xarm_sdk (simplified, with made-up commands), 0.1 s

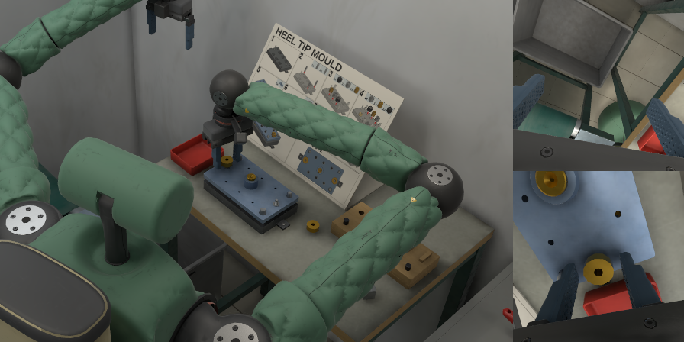R 591 128 70, 1 0 -100, -92 40 -1, 45. L 797 453 189, 0 0 -100, 0 -100 0, 110. Camera -594 -631 1283, 65 37 -66, 54 -84 6
right.set_servo_cartesian([590.6, 127.5, 70.2, -179.5, 0.0, -113.7])
right.set_gripper_position(349)
left.set_servo_cartesian([797.0, 453.3, 189.5, 179.9, 0.1, 0.0])
left.set_gripper_position(850)

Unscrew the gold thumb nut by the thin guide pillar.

right.set_servo_cartesian([591.1, 127.5, 70.7, -179.5, -0.1, -113.2])
right.set_gripper_position(287)
left.set_servo_cartesian([796.9, 453.2, 189.5, 180.0, 0.1, 0.0])
